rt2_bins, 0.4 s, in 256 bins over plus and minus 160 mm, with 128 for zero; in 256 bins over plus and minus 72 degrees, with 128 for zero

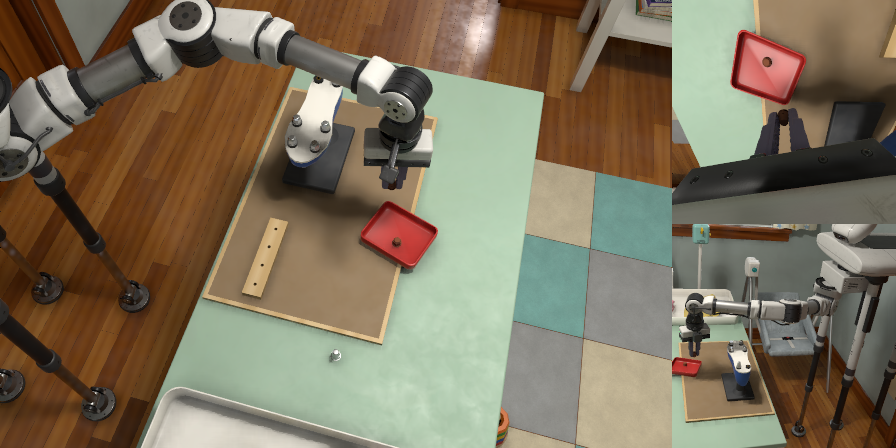R 877 104 123, -1 -1 -100, -99 -12 1, 14. Camera 865 -550 1051, -7 51 -86, 99 14 0

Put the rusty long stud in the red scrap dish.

0 140 112 88 128 129 119 255
